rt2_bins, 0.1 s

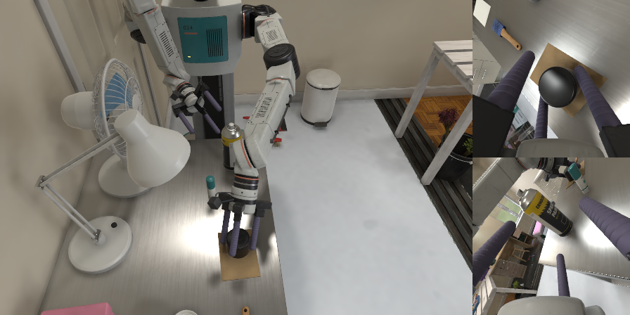R 548 19 986, 85 49 -18, 50 -86 0, 116. L 971 88 926, 65 -19 -73, -60 -73 -34, 76. Camera 1380 81 1694, -69 2 -73, 5 100 -2

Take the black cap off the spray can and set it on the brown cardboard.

0 128 128 128 128 128 128 1 128 128 128 128 128 128 109
